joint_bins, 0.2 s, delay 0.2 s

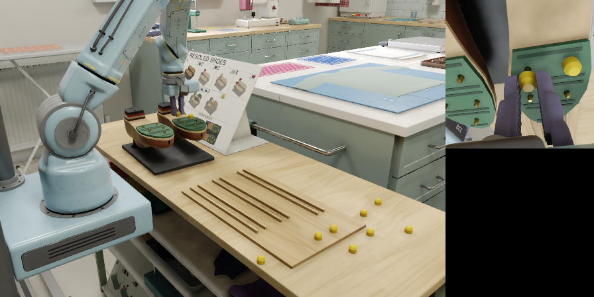R joints 9 35 51 120 -54 52 -36, 432 206 904, 0 -1 -100, 100 0 0, 15. Torso joints 480. Base. Camera -160 -842 1258, 55 75 -37, 80 -59 -1

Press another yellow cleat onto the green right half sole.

127 129 127 129 127 126 130 1 128 128 128 128
